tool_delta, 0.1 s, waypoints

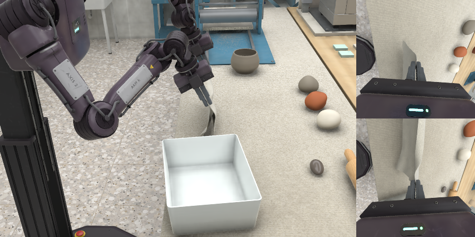R 64 565 1147, 42 91 5, 90 -42 10, 2. L 82 562 1408, 39 92 -3, 92 -39 -6, 3. Camera 721, -2 48 88, 100 5 0

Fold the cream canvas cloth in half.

R496523503505499502498 L500522503497501500503
